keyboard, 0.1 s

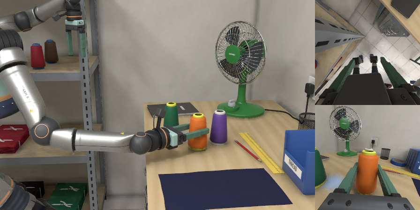R 138 421 1061, 84 0 54, 54 0 -84, 53. L -344 227 1442, 0 100 0, 74 0 -67, 80. Camera 495, 0 30 95, 100 0 0

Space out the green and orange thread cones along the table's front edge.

R> a4 r4 s3 x3
